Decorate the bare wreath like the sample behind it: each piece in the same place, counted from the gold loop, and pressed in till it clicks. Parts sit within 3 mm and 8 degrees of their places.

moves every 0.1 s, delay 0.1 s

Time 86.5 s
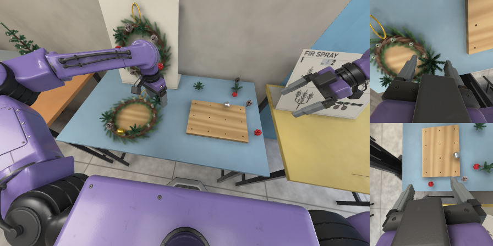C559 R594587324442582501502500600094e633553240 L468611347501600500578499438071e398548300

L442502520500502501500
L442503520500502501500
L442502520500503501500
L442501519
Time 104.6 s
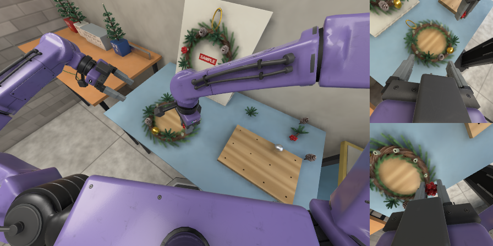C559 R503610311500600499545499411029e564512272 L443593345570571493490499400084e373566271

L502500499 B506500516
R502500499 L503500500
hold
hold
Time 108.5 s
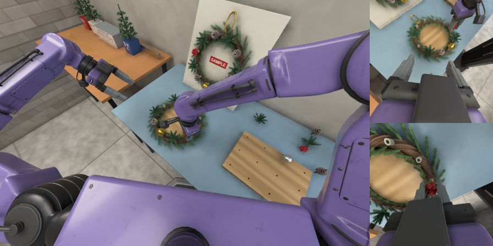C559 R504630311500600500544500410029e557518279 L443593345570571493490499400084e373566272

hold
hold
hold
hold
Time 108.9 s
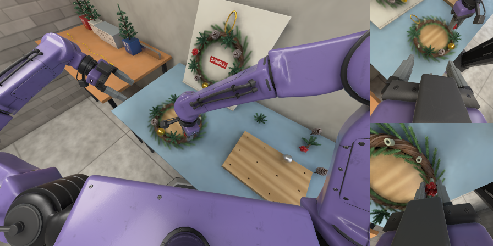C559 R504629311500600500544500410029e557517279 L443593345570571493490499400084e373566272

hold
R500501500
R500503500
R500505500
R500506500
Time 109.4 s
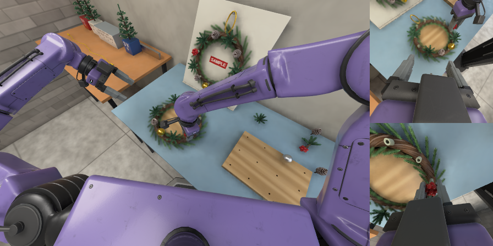C559 R504630311500600500544500410029e557517279 L443593345570571493490499400084e373566272

R500507500
R500507500
R500507500
R500507500
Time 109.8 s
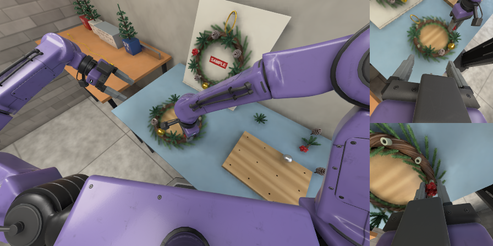C559 R504632311500600500544500410029e556518280 L443593345570571493490499400084e373566272

R500507500
R499506500
hold
R499505500
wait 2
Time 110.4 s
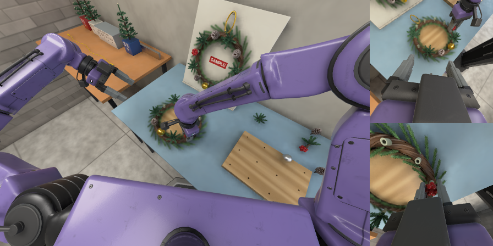C559 R504632311500600500544500410029e555518280 L443593345570571493490499400084e373566272

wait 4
R500501500
hold
hold
R499499500
R499498500
R499496500
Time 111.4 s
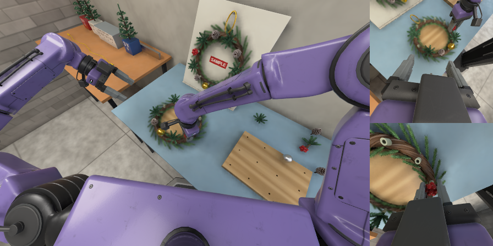C559 R504632311500600500544500410029e555518280 L443593345570571493490499400084e373566272

hold
hold
hold
hold
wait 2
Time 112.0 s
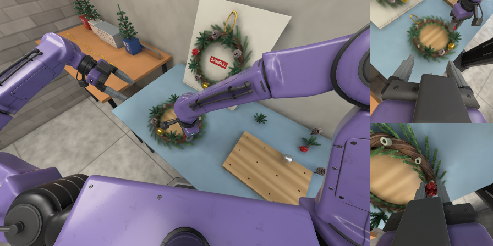C559 R504631311500600499544499410029e556518279 L443593345570571493490499400084e373566272

hold
R500499501501500500515
R500499501501500500511
hold
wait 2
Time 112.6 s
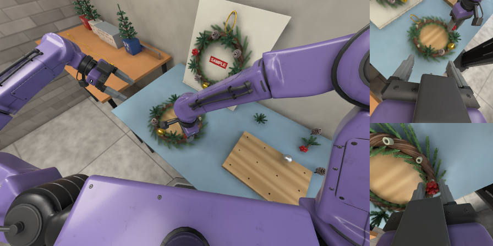C559 R504631311500600500544500410040e555518279 L443593345570571493490499400084e373566272

hold
R500497499
R500492499
R500482499
R501472499
R503460499e519486485
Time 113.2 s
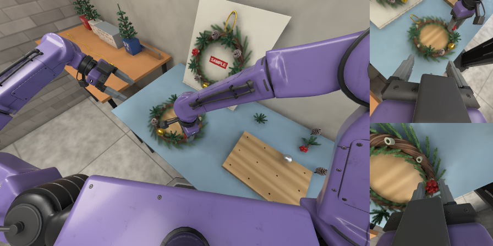C559 R504629311500600500544500410040e556517278 L443593345570571493490499400084e373566272

R507452498
R518452495
R530459492499501500500
R543473488499502500500e543488473
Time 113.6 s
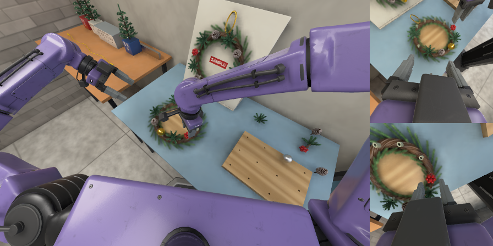C559 R506614310500600501544501410040e564511272 L443593345570571493490499400084e373566272

R552485485499502500509
R558494484500502500500
R560498483500502500500e547498470
R559499484500502499500e548503470
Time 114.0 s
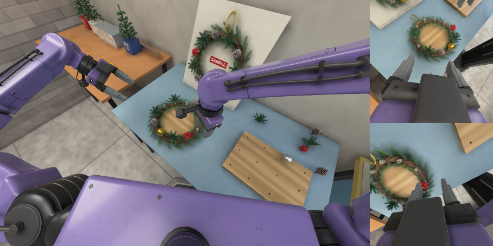C559 R522607306499600500542501409049e578508262 L443593345570571493490499400084e373566272

R558500484499503499500e556513473
R558501484e563523475
R557502484499502499500e567532473
R558501484500502499500e569542470
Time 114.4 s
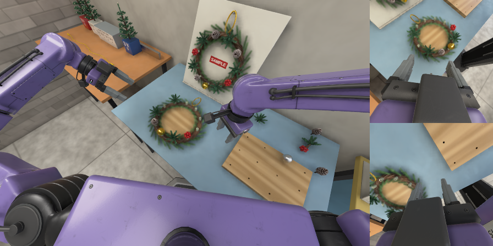C559 R541606301499600500540501408049e597511253 L443593345570571493490499400084e373566272

R558501483500503499500e569554466
R558500483e567568463
R558501483500503499500e560583460
R557501483
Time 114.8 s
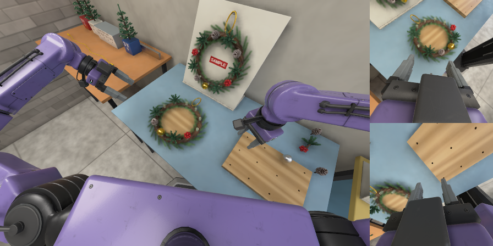C559 R560607296499600501538501407049e621528241 L443593345570571493490499400084e373566272

R556501483499502499500
R554501483
R555502485499502498500e506607472
R557502485500502498500e493578467
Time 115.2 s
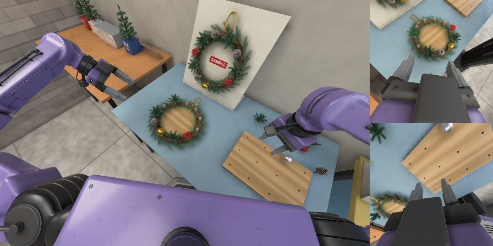C559 R578606290498600501536501407049e635565229 L443593345570571493490499400084e373566272

R560502484500503498500e489548460
R561500482499503498500e488526458
R561500482499503498500e489512459
R560499483499503498500e489503462
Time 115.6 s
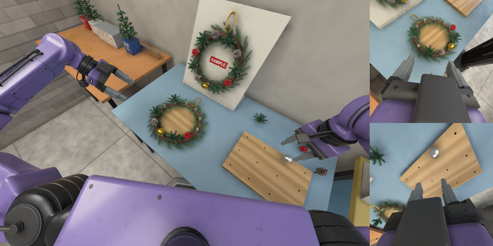C559 R597606285498600502534502406049e633587217 L443593345570571493490499400084e373566272

R560501483e489498466
R559500484499502498500e490494471
R559499485499502499500e492491475
R559500485499502499500e493490479
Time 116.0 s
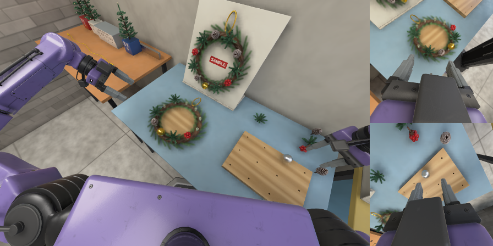C559 R617606280499600502531502405049e629588205 L443593345570571493490499400084e373566272

R557502485e494491483
R549507487e495494486
R538511489
R524513493e496500492
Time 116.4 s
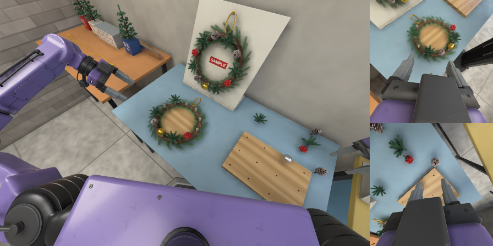C559 R635607275499600501530501405049e627586199 L443593345570571493490499400084e373566272

R512512496
hold
R501504499
hold
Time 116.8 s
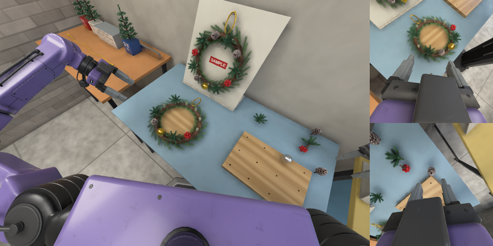C559 R641611274499600501530501405049e625587197 L443593345570571493490499400084e373566272

hold
hold
R500510500
R501522500
R501538500
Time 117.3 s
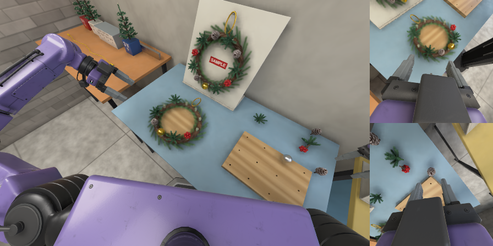C559 R641612273500600501530501405049e625587196 L443593345570571493490499400084e373566272

R501549500500500499500
R501554499
R501552499e486531497
R501540500
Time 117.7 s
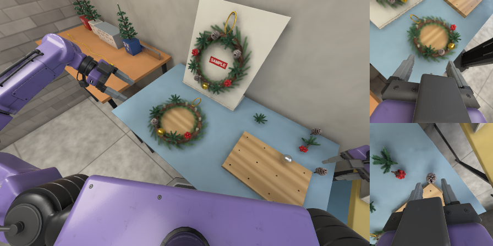C559 R642627273500600500529500404049e622594195 L443593345570571493490499400084e373566272

R501528500
hold
R500507500
R500502500
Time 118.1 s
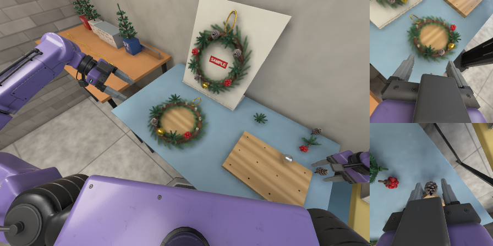C559 R642637273500600500530500404049e619600194 L443593345570571493490499400084e373566272

hold
hold
R500500500500500500492
hold
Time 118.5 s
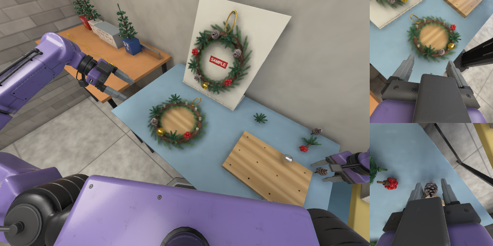C559 R642638273500600501530500404049e619601194 L443593345570571493490499400084e373566272

R500499500500500500492
R500499500500500500492
R500500500500500500492
R500500500500500500492
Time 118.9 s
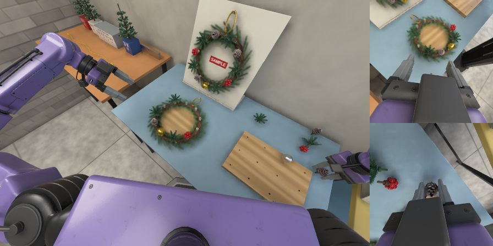C559 R642637273500600501530500404034e619601194 L443593345570571493490499400084e373566272

hold
R500500500500500500492
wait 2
R500496500
R500490500
R500480500
R500470500e508485502
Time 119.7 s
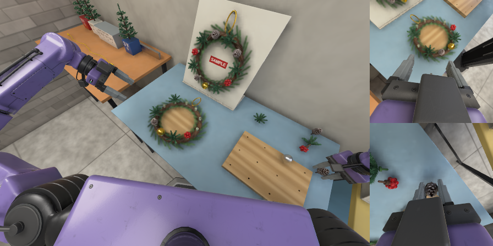C559 R642636273500600501530500404033e619600194 L443593345570571493490499400084e373566272

R499458500
R497449501
R488449507
R477455513
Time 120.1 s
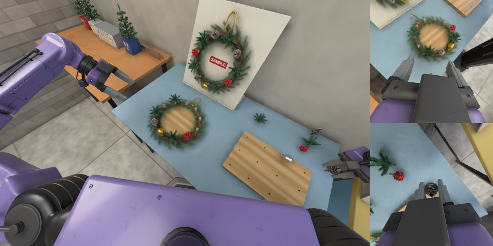C559 R642624273501600501529501404033e622593195 L443593345570571493490499400084e373566272

R463470520e515476517
R454483524
R448493526
R446498527
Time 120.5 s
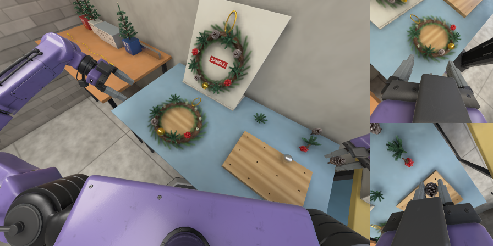C559 R632612279501600500529500404033e627584199 L443593345570571493490499400084e373566272

R445499527500500501500
R445499527
R445499527
R445499528
